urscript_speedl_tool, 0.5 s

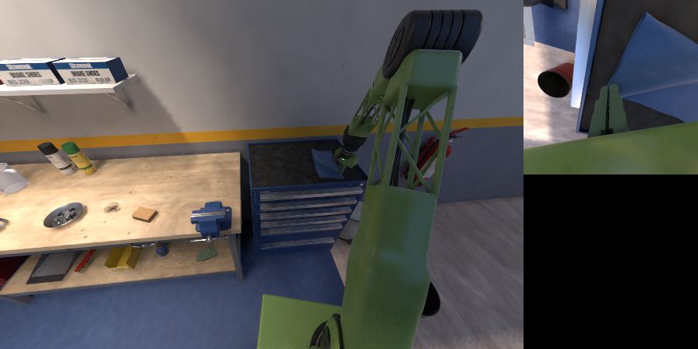R 439 657 737, 0 100 0, -60 0 80, 1. Base. Head 8 42. Camera 1652, 0 67 74, 100 0 0

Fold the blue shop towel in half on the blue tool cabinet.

speedl(in_tool([0.057, 0.050, -0.103, 0.00, -0.01, -0.64]), a=5)
rq_move(255)
set_base([0.000, 0.000, 0.000])
set_head([0.00, 0.00])
